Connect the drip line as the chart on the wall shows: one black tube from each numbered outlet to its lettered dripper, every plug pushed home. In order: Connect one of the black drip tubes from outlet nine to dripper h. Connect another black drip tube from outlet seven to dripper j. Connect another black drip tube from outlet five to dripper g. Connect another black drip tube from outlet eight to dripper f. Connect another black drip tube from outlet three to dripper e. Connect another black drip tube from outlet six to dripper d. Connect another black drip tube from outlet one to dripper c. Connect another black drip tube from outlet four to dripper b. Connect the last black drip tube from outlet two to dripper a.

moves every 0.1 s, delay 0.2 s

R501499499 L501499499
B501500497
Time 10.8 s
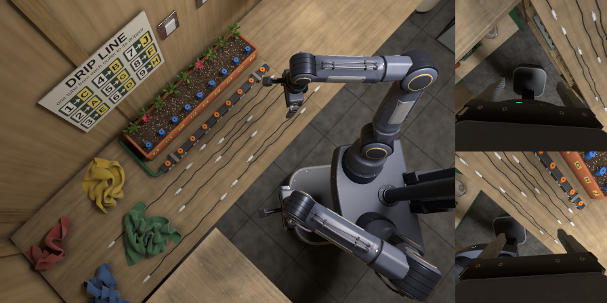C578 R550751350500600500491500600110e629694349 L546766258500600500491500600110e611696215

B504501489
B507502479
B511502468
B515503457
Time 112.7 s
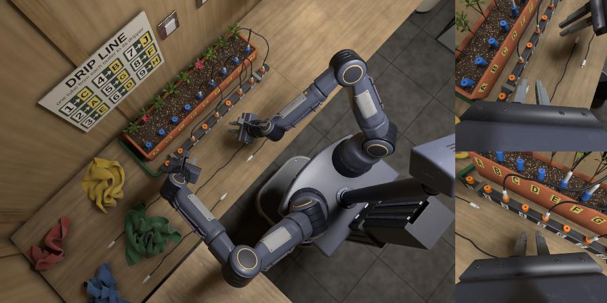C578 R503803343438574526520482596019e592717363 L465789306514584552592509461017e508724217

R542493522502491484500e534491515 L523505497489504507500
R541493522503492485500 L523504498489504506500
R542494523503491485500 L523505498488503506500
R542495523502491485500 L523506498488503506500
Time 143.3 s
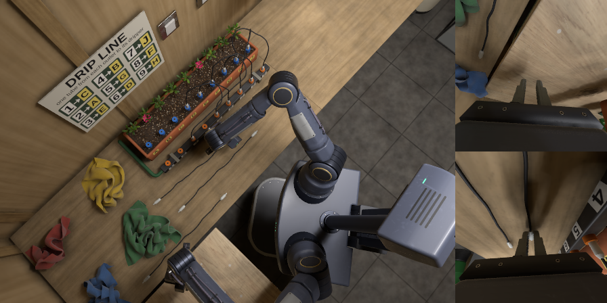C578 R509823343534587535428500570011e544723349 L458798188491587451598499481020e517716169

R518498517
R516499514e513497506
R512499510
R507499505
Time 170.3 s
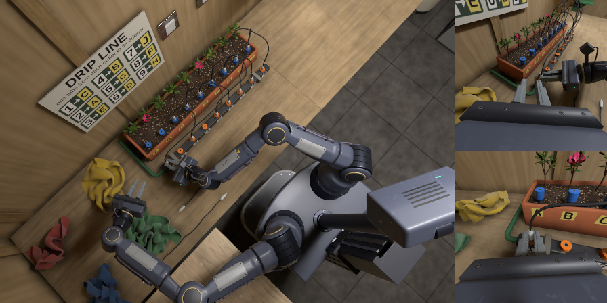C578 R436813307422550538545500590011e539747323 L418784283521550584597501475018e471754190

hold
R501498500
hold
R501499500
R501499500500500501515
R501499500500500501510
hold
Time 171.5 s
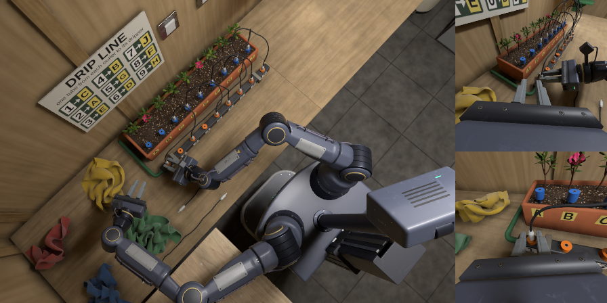C578 R436813307422550538545501589021e539747323 L418784283521550584597501475018e471754190

R524491490500500499500 L502499500499500500500
R530489489500499498500 L502499499498501501500
R532486494501497495500 L503500497496501503497
R532484501502495491500 L504500494493502504500
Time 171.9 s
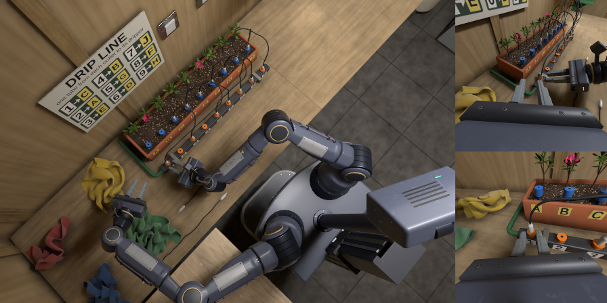C578 R443810303423551538544500590021e540743324 L418784283521551583597500475023e471754190

R531484505502493488500 L504501492491502505500
R531484506502493487500 L504501492491503505500
R531485506502492487500 L504501492490503505500
R531485507503492487500e523481516 L504501491490503505500
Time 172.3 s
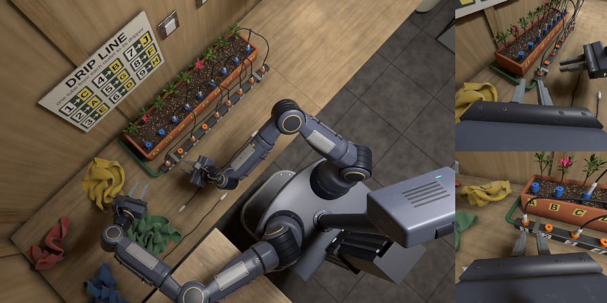C578 R456804303427559533536493593021e548732329 L419785281520560577596503472021e472749190

R531486507502492486500 L505501491490503506500
R531486507502493486500 L505501492490503506500
R529489507502493487500 L506502492490503506500
R526493508502492487500 L507504493490503506500
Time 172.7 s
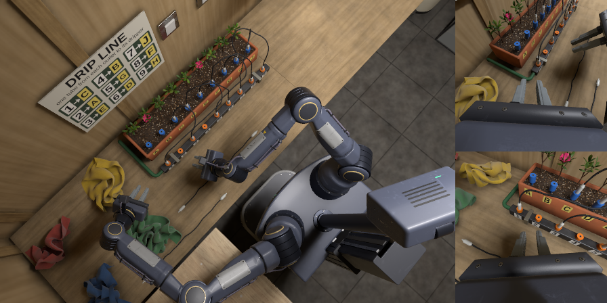C578 R468799306436572527523484596021e558723335 L420786277518572567594506467021e473744192

R524497511502492487500 L509504493489503506500
R523499514503492487500 L511504493488503506500
R523501513503493487500 L512504493488503507500e506487502
R523501512502493487500 L512505492488503507500
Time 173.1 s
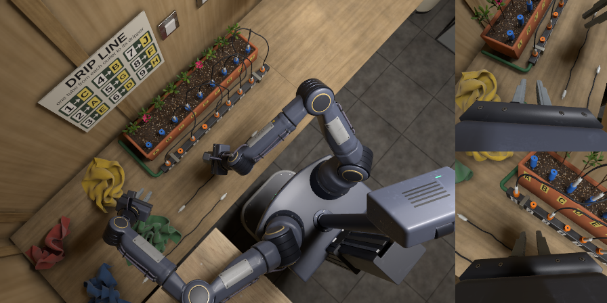C578 R478796310447581523509478597021e566718340 L423788274514583555592509462021e476737193

R522501511502493487500 L511505492489503506500
R522501512502492487500e506504511 L511504492488504506500
R522501511502492487500 L511505492488504506500
R523501511502493487500 L511504493488503507500
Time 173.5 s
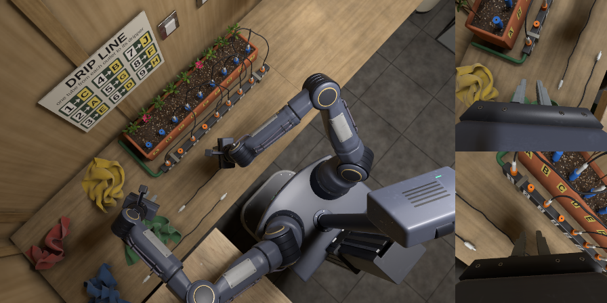C578 R487797315461589522494474596021e571718344 L427790271508591540589511456021e479731194

R523500511503493487500 L511504493489503507500
R523500512503493487500 L511504493489503507500
R523501513502493487500 L511505493488504506500
R523502513502492487500 L511505493488504506500
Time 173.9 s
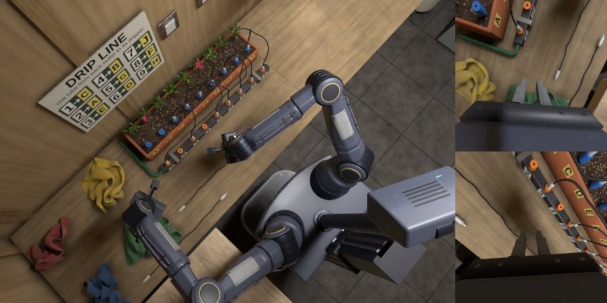C578 R496797319476595521478474594021e573718347 L431792268501597523586511450021e483724196

R522502512502492487500 L511505492488503506500
R522501512503493487500e501505505 L512505492488503507500
R521503511503493487500 L512507494489503507500
R520506511503492487500 L513509496489503506500
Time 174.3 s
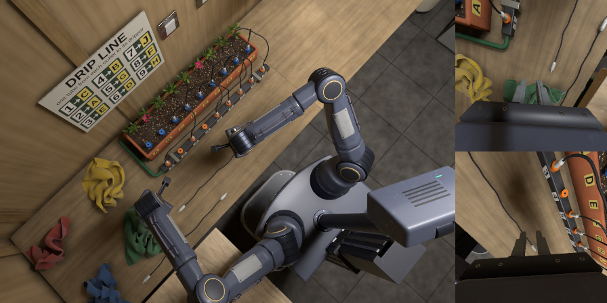C578 R505798325491597522463477590021e575718349 L435795265493600507582510444021e485719199

R518509511502492488500 L512510496489503506500
R518511512502493487500 L512511496489503506500
R518510512502493487500 L513512497489503506500
R517509511503493488500 L514513497489503506500
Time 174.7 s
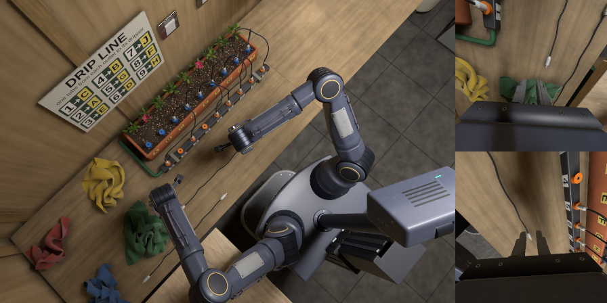C578 R513801329507597525449482584021e575721351 L440799263483598491579508439021e487716203

R519510511503492487500 L513512496489504506500
R519510510503492487500 L512511496489503506500
R518510511502492487500 L513511496489503506500
R518511511502493488500e492511504 L513512496489503506500
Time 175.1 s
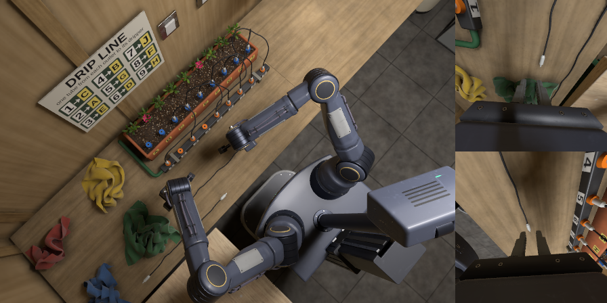C578 R520806334522593530438489578021e572723351 L445805261474594477575505434021e486715208

R516515510502494490500 L512515496491503505500e487510513
R513518508502495492500 L510518498493502504500
R510518507 L507519499
R506516505 L505517500
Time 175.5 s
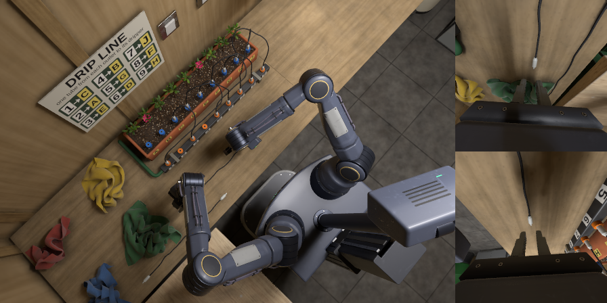C578 R526812338533588535429498571021e570727353 L449811260466588466572501431021e482717214

R504509502500500500500 L503509500500500500500
R502503500
L501499500
hold
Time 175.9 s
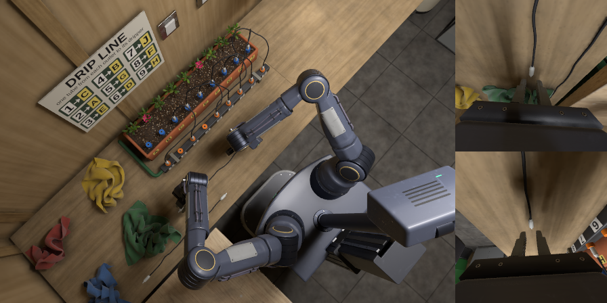C578 R528817340535586536428499570021e568730354 L451817260465586464572500431021e479721217

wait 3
R501502500 L501502500
R501505501 L501505500
R500509501 L502509500
R500511500 L502512500
R500513500 L502514500
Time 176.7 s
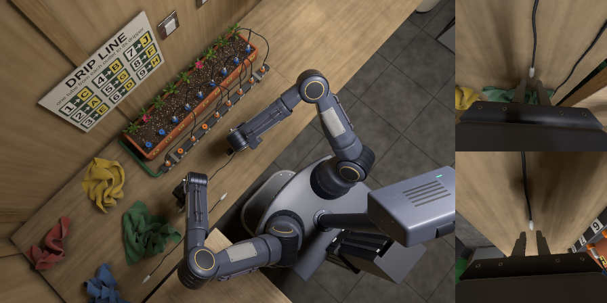C578 R528818340535586536428499570021e568730354 L451818260465586464572500431021e478722217

R501513501 L502513500
R501511501 L502510500
R501507500 L501507499
R501503500
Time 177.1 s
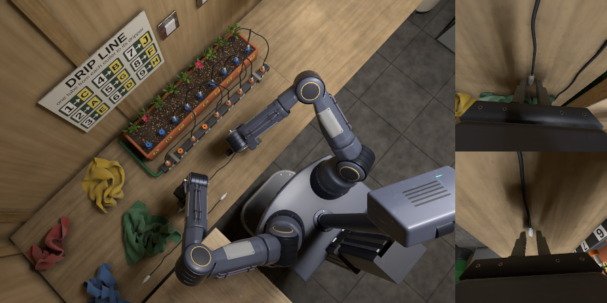C578 R528823340535586536428499570021e566733354 L451824260465586464572500431021e476725219

hold
hold
R501499500500500500479 L502499500500500500479
hold
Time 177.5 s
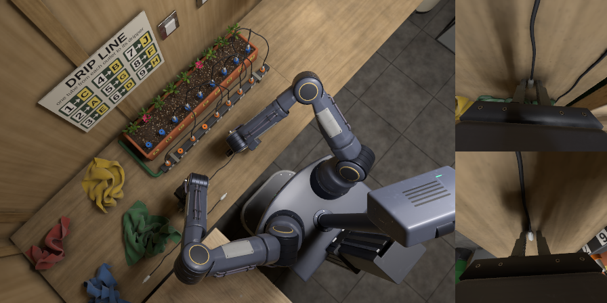C578 R528826340535586536428499570021e565734355 L451826260465586464572500431021e475726219

hold
hold
R501500500
hold
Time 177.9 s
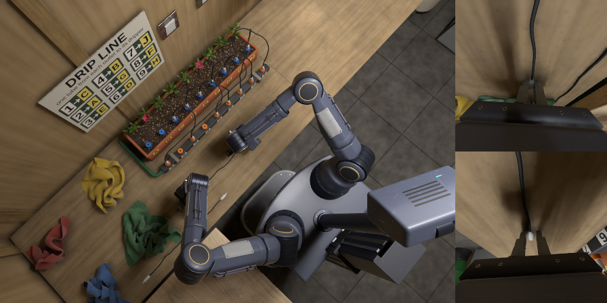C578 R528825340535586536428500570017e565734355 L451826260465586464572500431011e475726219

hold
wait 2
R500494499499501501500e503500502 L502492501501500500500
R499487497499501503500 L503484503502500499500
R498478496499502504500 L505474505503499498500e511487491
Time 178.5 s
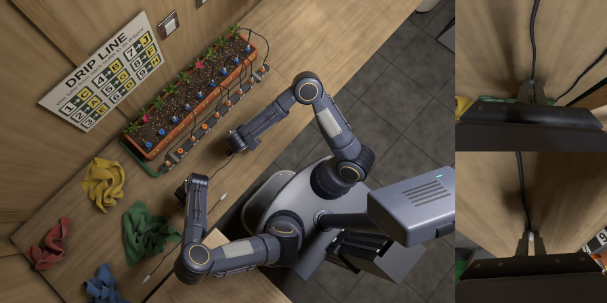C578 R528825340535586536428500570011e565734355 L451825260465586464572500431010e475726219

R497474495500503505500 L506468506504499498500
R494474496499505507500 L504469508505499497500
R493478497499506508500 L501473510506498496500
R492483498498507510500 L498478512508497495500
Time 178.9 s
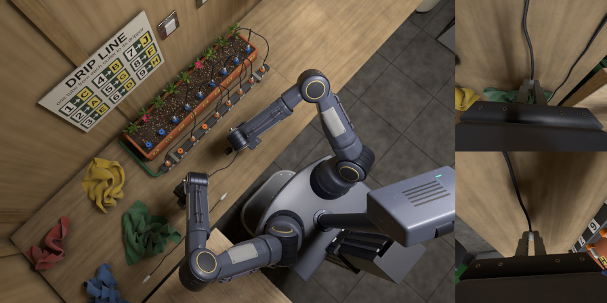C578 R526817339531589534431496572011e569730354 L453815262467589468573502431010e479721216

R492487498498507512500 L496482512509498495500
R493489499498507513500 L495485512509498495500
R492489499498507513500e515493505 L494484512509497495500
R492489499498508512500 L495484512509497495500e499502492
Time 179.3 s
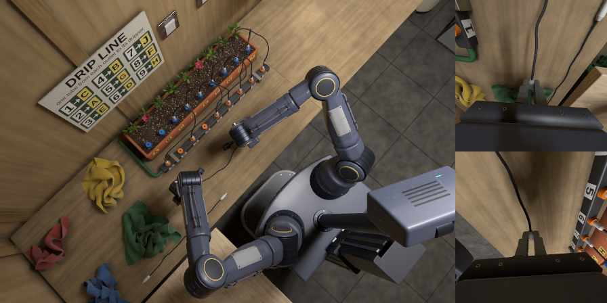C578 R522810338520594529440488579011e574725354 L451806267475594477575504434010e484716212

R492489499498508512500 L495485512509498495500
R493489499499507512500 L495485512509498495500
R494490499499507512500 L495485512509498495500
R493490499498508513500 L495484512509498495500
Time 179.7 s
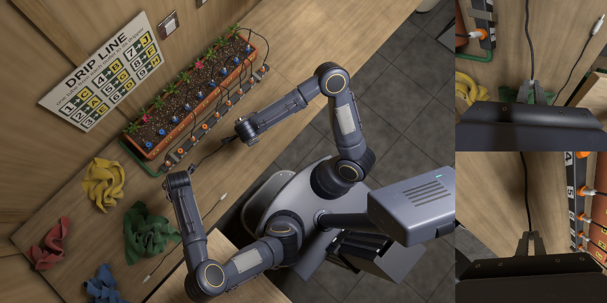C578 R519806338506596526452480586010e580721356 L449800272483598489578506437010e484716209

R493489500498508513500 L495484512509497494500
R492489500498507512500 L496484512509497495500
R492489498498507512500 L496485511510498495500
R492490498498507512500 L495485511510498495500
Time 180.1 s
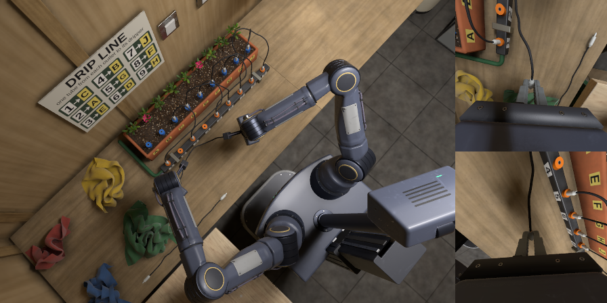C578 R515801338491597524466475591010e586717355 L446794277492600502581508441010e484717207

R492490499498508513500 L495484511509497495500
R492489500498508513500e511496499 L495484512509497495500
R492489499499507512500 L496485513509498495500
R492490499499507512500 L495485513510498494500
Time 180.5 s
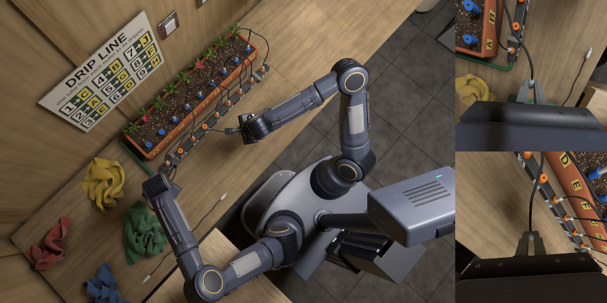C578 R511797337476594523481472594010e591714355 L444787282499599515583509445010e483719205

R491492499498507513500 L495485515510498494500
R491494500498508513500 L495489517510497494500
R491497501498508512500 L494491521511497494500
R490499501498507512500 L494492522511497494500
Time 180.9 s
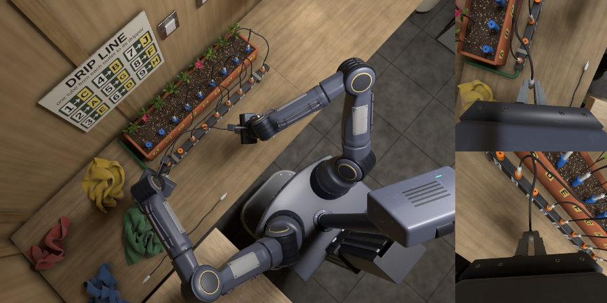C578 R508794337462589524496473596010e595712353 L441782288506596529586509449010e481722205

R490499501499507513500 L494492522511497494500e486518504
R491499501499508513500 L494492523512497493500
R491500501498508512500 L494492522512497493500
R491500501498507512500 L495493522512497494500
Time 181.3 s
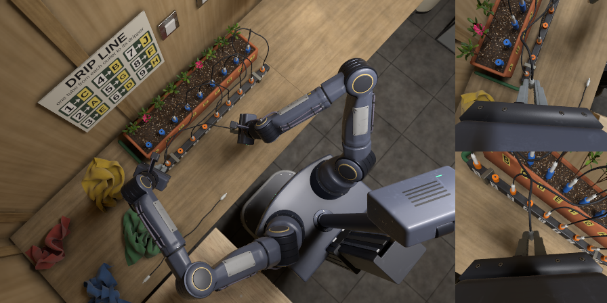C578 R503793337450582527512475596011e596711352 L438778297513589544589509455010e476728207

R491500501498507513500 L495493522512496494500
R491500501499508513500 L494493522512496493500
R490500501498508512500 L494492522512497493500
R490499501498508512500 L494493523511497494500
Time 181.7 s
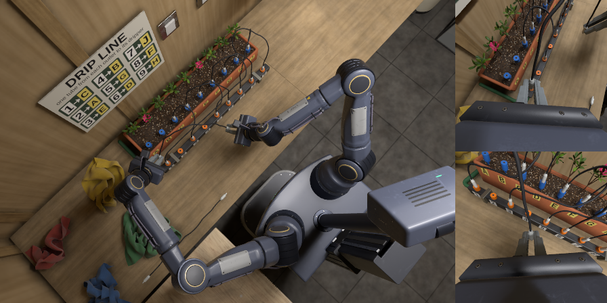C578 R499794338439573531526481595011e594710352 L435776306519579559592507461010e472735209

R491499502499508512500 L495493522511497494500
R490500501499507513500 L495493522512497494500
R489501502498507512500 L495495521511497494500
R484506505498506511500 L497504524509497495500
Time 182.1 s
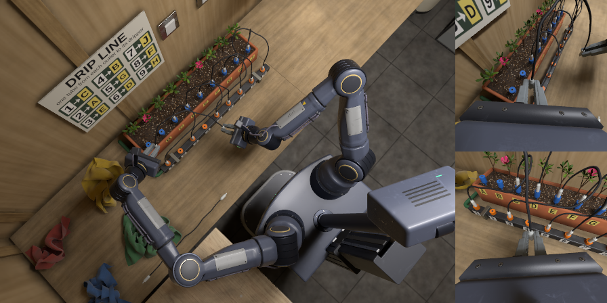C578 R494794339432563537539489591011e589714353 L432773316524566571594504465010e468741212

R480511509499505508500 L499515525507498496500
R476517512499504507500 L500524526506498497500
R474520513500503506500 L501528525505499498500
R477520512500502504500 L503528522503499498500
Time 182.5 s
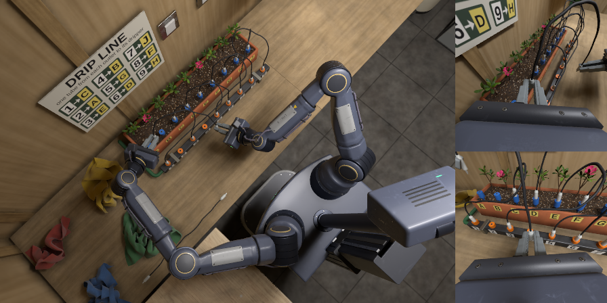C578 R486797341427554542548497588011e582721356 L431777326526555580595501469010e464749216

R479519510500502503500 L503528520502499499500
R484516508 L504523514
R489513506 L504518509501500500500
R496506503 L503509505
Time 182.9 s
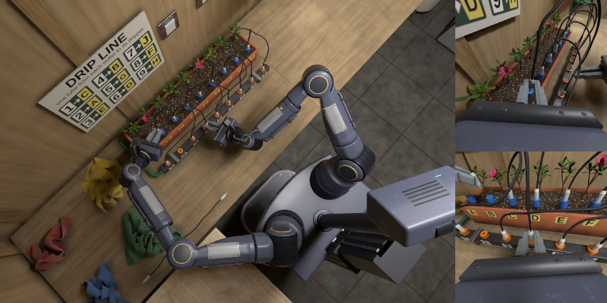C578 R476806346425550544551500586011e573732359 L431789335526551582595500470010e462758222

hold
L502499500
R501499499
hold
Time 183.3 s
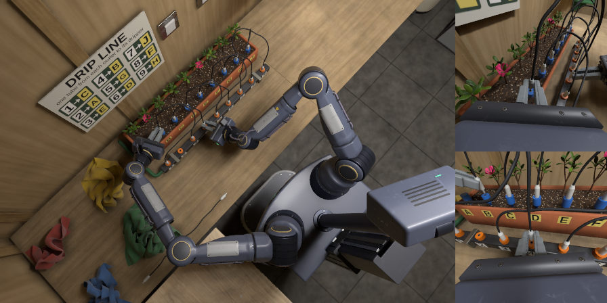C578 R474808347425550544551500586011e570735359 L432793337526550583595500470010e461761224

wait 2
R502501500 L501499500
R502502500 L501500499e499505502
R502502499 L501501499
R502501499 L501501499
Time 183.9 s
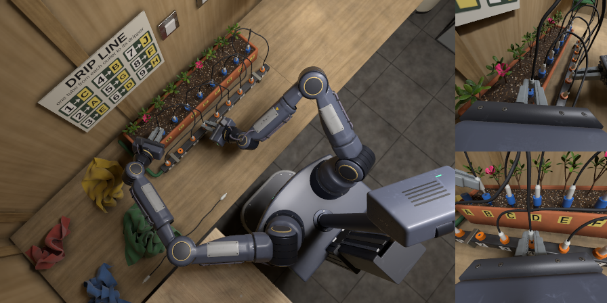C578 R474809347425550544551500586011e570735359 L432793337526550583595500470010e461761223

R502501499 L502501499
R502502500 L502502499
R501503500 L501502500
R501504500 L501503501
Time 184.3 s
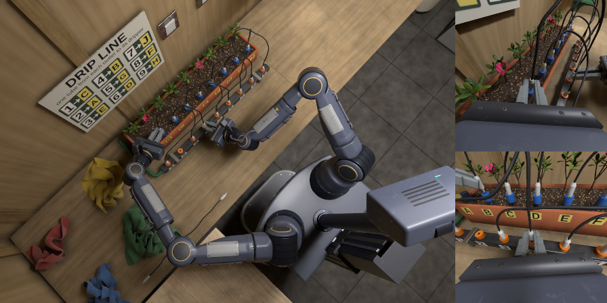C578 R474810347425550544551500586011e570736360 L432794337526550583595500470010e461763223

R501504500 L501504501
R501505500 L501505500
R501507500 L502506500
R501507500 L502506501
